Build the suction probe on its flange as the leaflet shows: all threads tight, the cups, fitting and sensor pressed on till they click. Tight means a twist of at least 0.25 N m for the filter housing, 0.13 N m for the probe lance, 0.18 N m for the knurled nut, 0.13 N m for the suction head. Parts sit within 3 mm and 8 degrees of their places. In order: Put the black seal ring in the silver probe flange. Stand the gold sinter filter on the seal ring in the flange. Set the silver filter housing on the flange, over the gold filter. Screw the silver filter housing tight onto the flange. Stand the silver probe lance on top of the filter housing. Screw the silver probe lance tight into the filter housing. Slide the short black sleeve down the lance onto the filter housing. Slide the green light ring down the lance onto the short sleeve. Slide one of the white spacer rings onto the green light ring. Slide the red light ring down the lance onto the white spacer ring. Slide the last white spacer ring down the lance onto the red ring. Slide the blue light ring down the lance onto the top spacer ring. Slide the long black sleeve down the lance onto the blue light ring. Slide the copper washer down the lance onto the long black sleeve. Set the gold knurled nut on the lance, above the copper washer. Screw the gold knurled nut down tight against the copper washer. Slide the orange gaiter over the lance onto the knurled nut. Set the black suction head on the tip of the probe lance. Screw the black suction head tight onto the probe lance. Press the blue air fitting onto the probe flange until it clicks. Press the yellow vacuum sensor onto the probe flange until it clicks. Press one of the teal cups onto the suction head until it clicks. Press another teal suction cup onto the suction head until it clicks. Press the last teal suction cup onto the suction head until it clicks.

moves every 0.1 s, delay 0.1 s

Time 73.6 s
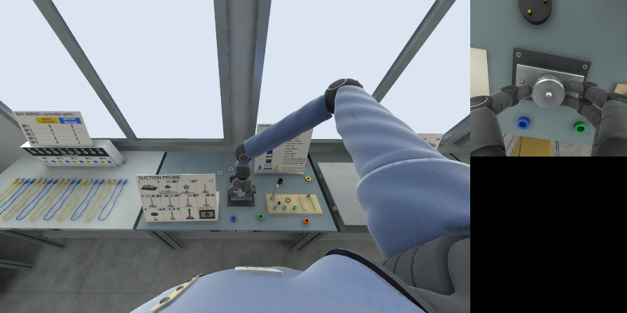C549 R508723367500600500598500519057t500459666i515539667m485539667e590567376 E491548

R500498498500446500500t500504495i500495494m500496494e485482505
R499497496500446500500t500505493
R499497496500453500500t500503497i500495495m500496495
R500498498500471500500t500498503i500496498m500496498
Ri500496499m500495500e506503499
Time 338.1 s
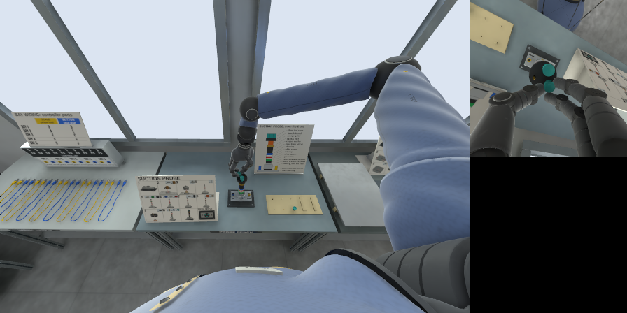C549 R503668371489599493407487466005t500482676i515517678m485503675e613548366 E491548

Rm500502501
Rt500503499i500494497m500501500
Rt500501500i500498499m500500499
R499499499t500499500i500501500
Rt500498500i500502500m500502500
Rt500496500i500503500m500504501
R499498498t500495500i500504500m500505501
R499496498t500492499i500507499m500515501
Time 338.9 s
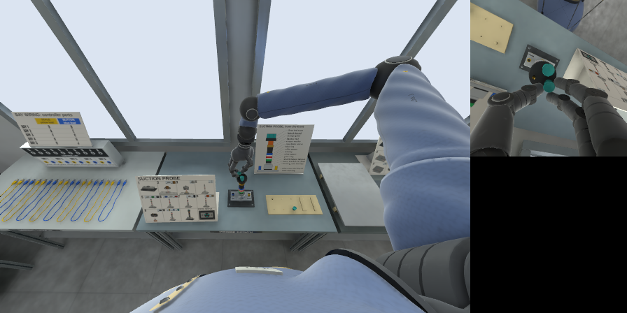C549 R503668371489599493407487466012t500479677i515519679m485507676e613548366 E491548

R499490499t500497499i500504499m500515501e504492499
R500484499t500500499i500501500m500511502
R507479497t500501500i500501500m500507501
R516480494m500504501
R530487491t500499500
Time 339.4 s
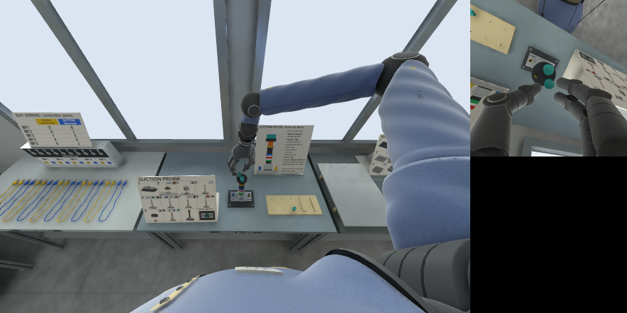C549 R506663370489599493407487466026t500475676i515524678m485522678e615545365 E491548

R541499487501500499500
R547511486501501498500t500499500e539505476
R547518485501500497500e538509476
R545523485501500497500e535512476
R544526486501500497500e535514475
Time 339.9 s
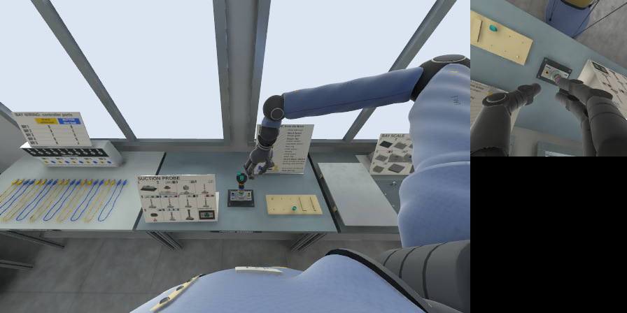C549 R527665364491599495406490467028t500474676i515525678m485524678e633544355 E491548

R542530485501500497500e533517475
R542531485501500497500e532518474
R541532486502500498500
R541533487502500498500
R541534487502500497500e527515473
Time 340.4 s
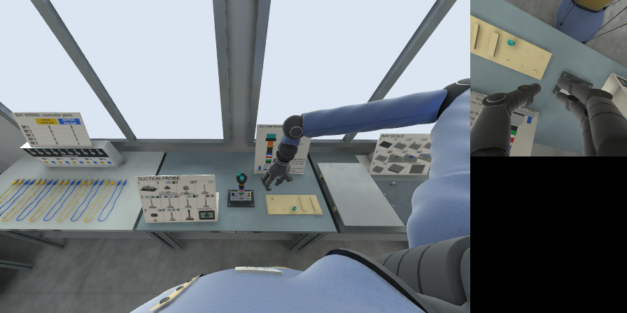C549 R553684357495600497406494466028t500474676i515525678m485524678e652555338 E491548

R539533488502500497500e522513475
R539534488502500497500e523512474
R538535489
R538534489501500498500
R537532490501500498500
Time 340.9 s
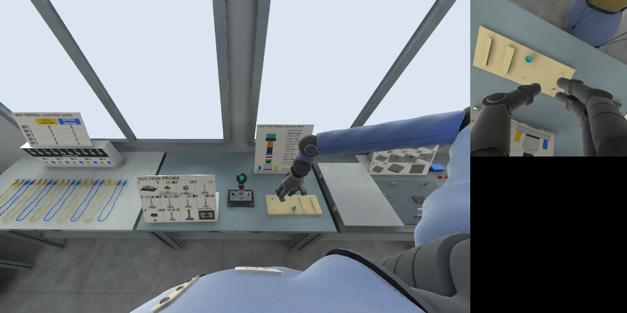C549 R572701352499600498406498466028t500474676i515525678m485524678e661560329 E491548

R532528491
R527524493
R519517496
R512513497
R506506498501500500500
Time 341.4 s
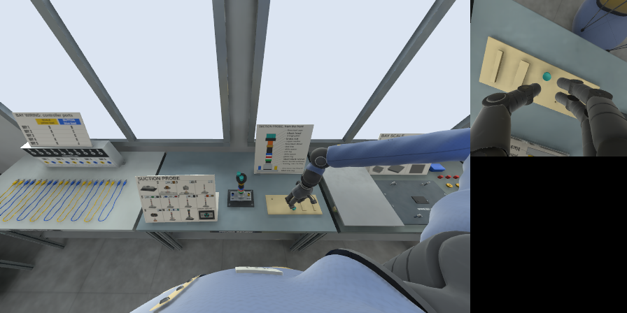C549 R586715349500600499406500466028t500474676i515525678m485524678e668566318 E491548

hold
hold
hold
R499499499
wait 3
R499507499e497501504
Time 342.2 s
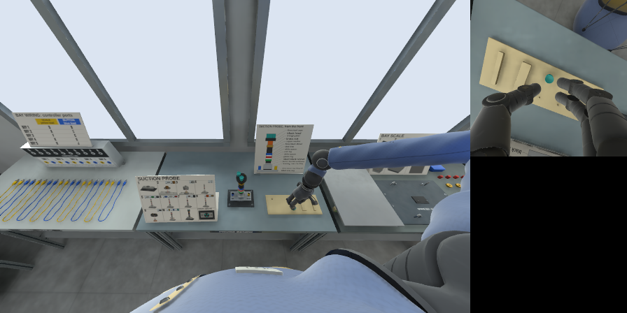C549 R587716348500600500406500466028t500474676i515525678m485524678e669566317 E491548

R499516499t500503500i500496500m500496500
R498522499t500504500i500495500m500495500
R499522498i500495500m500495500
R499517499t500504500i500495500m500495500
R499510499t500504501i500495500m500495500
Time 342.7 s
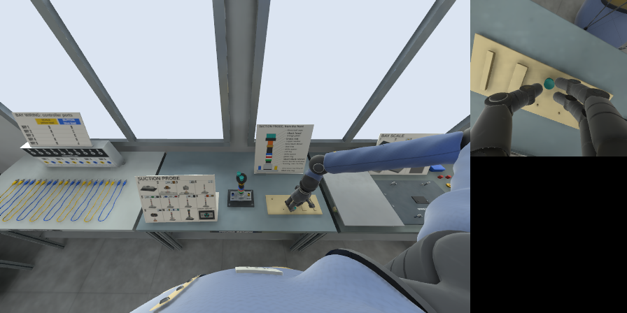C549 R587726348501600499406500466020t500478676i515520678m485519678e666570320 E491548

R499504499i500495500m500495500
Rt500504500i500494500m500495500
Rt500499500i500500499m500495500
Ri500500499m500495500
Rm500495500
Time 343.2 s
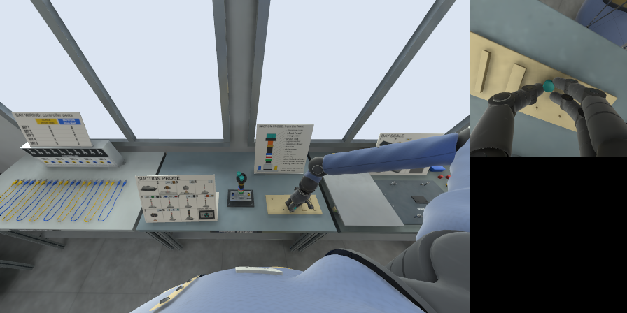C549 R587728348500600500406500466013t500480677i515517679m485512678e665571321 E491548

Rt500502499i500499500m500499500
Rt500505498i500497499m500499499
Rt500508497i500494498m500497498
Rt500509497i500493497m500496497
Rt500507498i500492498
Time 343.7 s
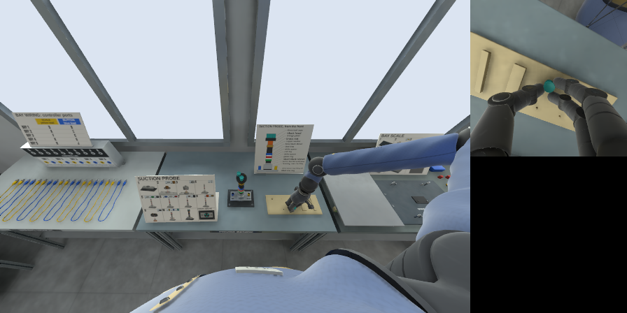C549 R587728348500600500406500466008t500482676i515517678m485508677e665572321 E491548

R499497499t500508497i500490496m500496498
R499491499t500515494i500483494m500491497
R498484499501501500500t500523489i500477490m500486494
R492477502500506500500i500476490
R484472506499511501500i500474489m500491496e497491505
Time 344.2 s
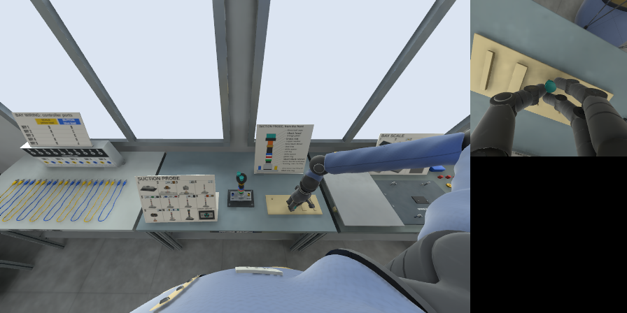C549 R587723348500600500405500467000t500486675i515518678m485498673e667570319 E491548

R475467511499517501500e493489512
R468463512499521501500e490488516
R465460512499524501500t500521490
R464459511499525501500
R463458509498525501500
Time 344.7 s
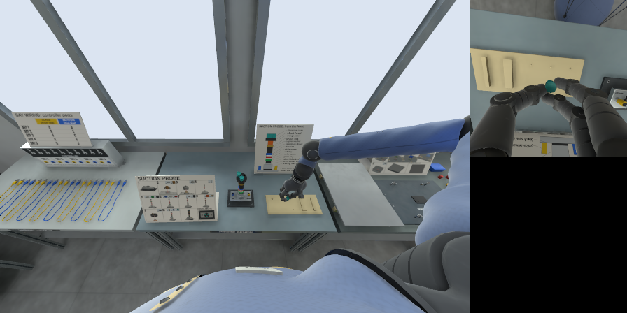C549 R572705354498600500400498503000t500486675i515518679m485497673e663565325 E491548

R462458509498525501500e486487520
R462459509499525501500i500473488e483486521
R461460508499525501500e483485521
R459461508499525502500e480487521
R457464508500525502500e479488522
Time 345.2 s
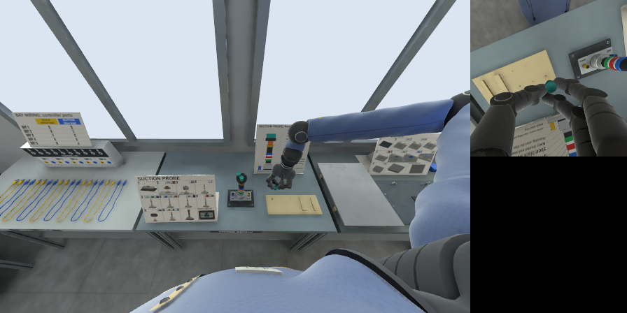C549 R553684360495600500412495547000t500486675i515518679m485497673e654558336 E491548

R456466509500526501500
R455468510500525501500
R454472510500525502500e468489526
R454475510500524502500
R459481509500520501500
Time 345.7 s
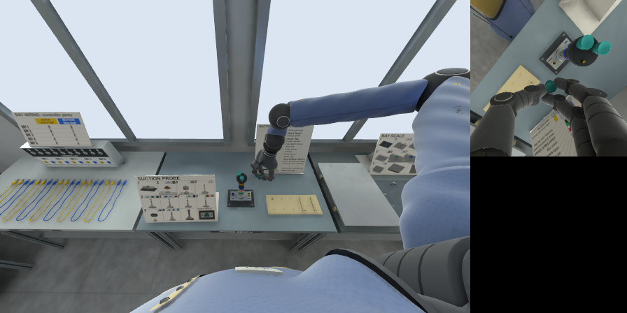C549 R530668366493600503442493581000t500486675i515518679m485497673e639551351 E491548

R465486508501516501500
R473493506501511501500
R480496504501506501500t500520491i500472487
R489499502
hold
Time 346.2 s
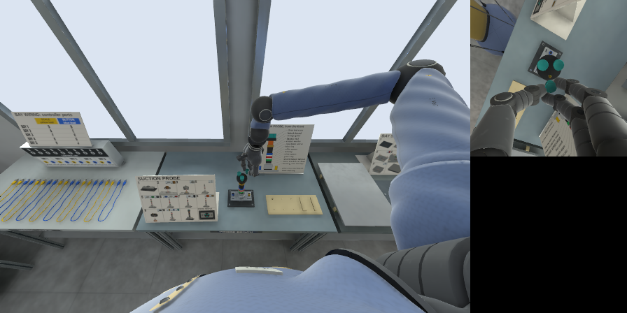C549 R515664370492600506461492592000t500486675i515518678m485497673e624549361 E491548

hold
hold
R499498498
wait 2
R499499499
R499499498500502500500
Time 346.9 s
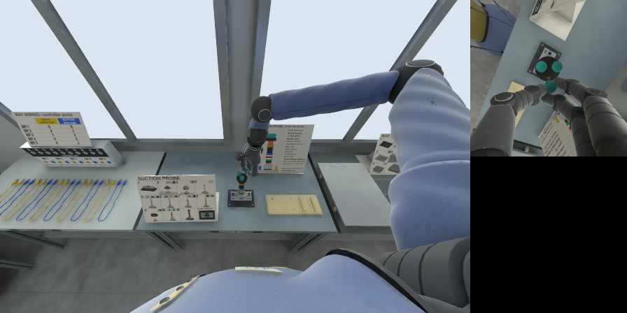C549 R515663370492599506461491591000t500486675i515518678m485497673e624549361 E491548

R495501495501510499500
R492504493502517498500e481491510
R493505494502513498500e483484509
R496503497501506499500i500471486e491487504
R499503497
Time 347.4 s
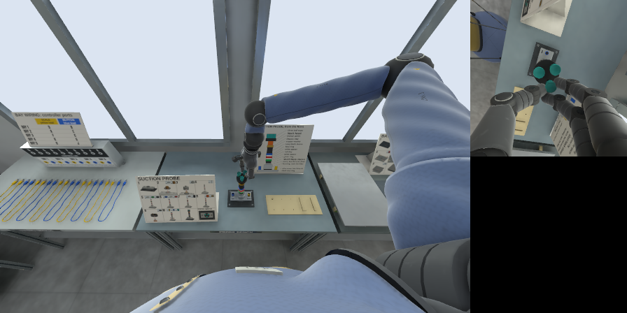C549 R513666368495599509477490597000t500486675i515518678m485497673e618546364 E491548

R501502498
R501503499
R499502499
hold
hold
